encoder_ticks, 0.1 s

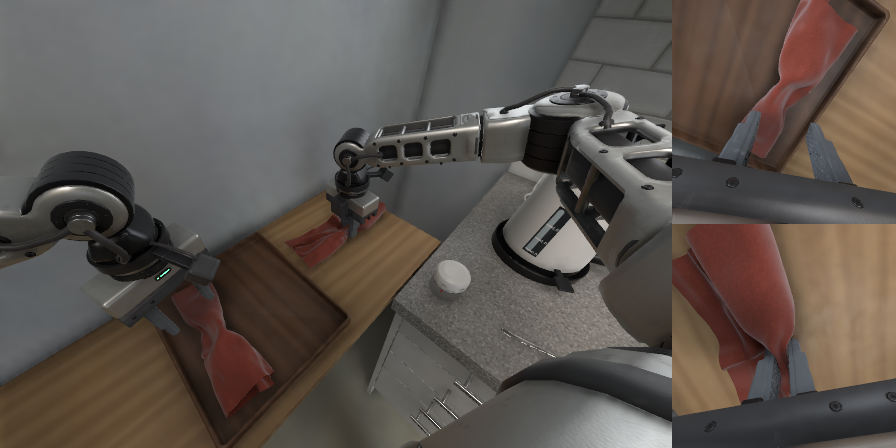R joints 87 42 -105 90 -92 73 -62, 483 -214 17, 0 0 -100, -94 -35 0, 11. L joints 85 38 -87 120 -94 92 -59, 354 105 102, 0 0 -100, -62 78 0, 50. Torso joints 481. Base. Head -22 45. Camera 115 -30 446, 66 -27 -71, -37 -93 0
3043,2524,854,3070,999,2883,1345,11,3010,2476,1061,3418,980,3096,1377,50,481,0,0,2048,1797,2560

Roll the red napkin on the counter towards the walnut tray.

3048,2525,857,3070,1003,2888,1343,10,3010,2476,1061,3418,980,3095,1377,50,481,0,0,2048,1798,2560
